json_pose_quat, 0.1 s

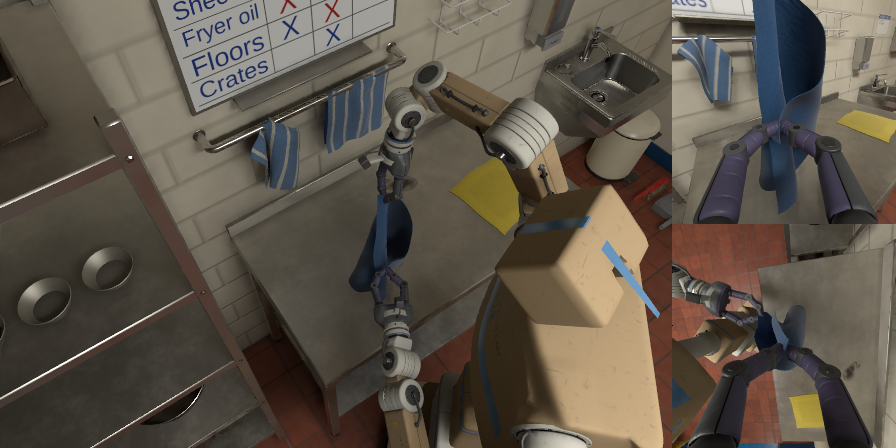R 361 -271 1366, 9 18 -98, 59 -80 -9, 0, tips 0 -5 146, 0 5 147. L 333 -181 1177, 26 -96 -6, -97 -26 -5, 0, tips 0 2 146, 0 -9 147. Camera 298 440 2299, 14 -55 -83, -98 -20 -3
{"right": {"position": [0.361, -0.271, 1.366], "rotation": [0.071, -0.947, -0.306, -0.070], "gripper": 0.000, "thumb": [0.000, -0.005, 0.146], "index": [0.000, 0.005, 0.147]}, "left": {"position": [0.333, -0.181, 1.177], "rotation": [0.404, 0.565, -0.457, 0.556], "gripper": 0.000, "thumb": [0.000, 0.002, 0.146], "index": [0.000, -0.009, 0.147]}}

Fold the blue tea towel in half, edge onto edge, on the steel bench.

{"right": {"position": [0.355, -0.278, 1.364], "rotation": [0.077, -0.967, -0.237, -0.060], "thumb": [0.000, 0.022, 0.128], "index": [0.000, -0.034, 0.118]}, "left": {"position": [0.332, -0.172, 1.186], "rotation": [0.402, 0.568, -0.473, 0.540], "thumb": [0.000, -0.026, 0.127], "index": [0.000, 0.032, 0.118]}}
